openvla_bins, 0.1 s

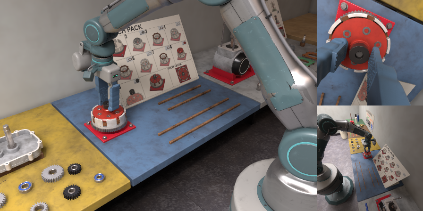R -180 -13 952, -7 81 58, -72 -45 53, 38. Base. Camera 584, 1 -85 -52

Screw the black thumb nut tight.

127 129 125 129 91 105 106 128 128 128
